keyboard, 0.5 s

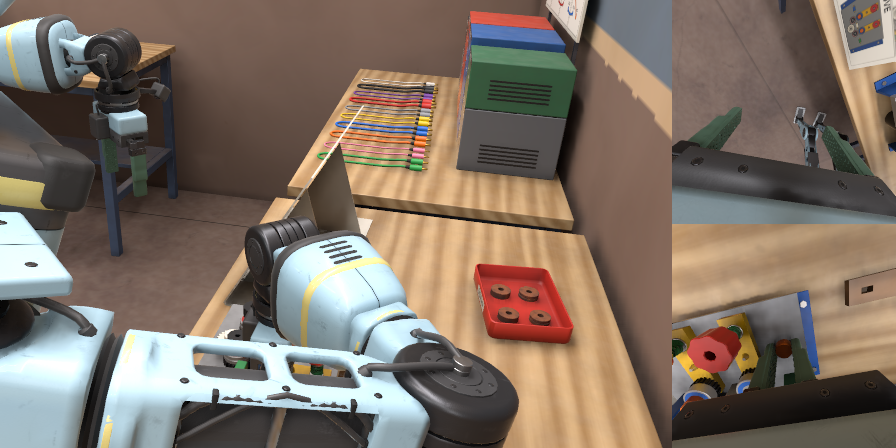R -40 570 651, 0 100 0, -17 0 -99, 21. L -334 446 1033, 0 100 0, 62 0 -78, 110. Base. Camera 654, 2 45 89, 100 -6 0

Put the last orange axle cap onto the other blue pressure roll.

R> r26 x21
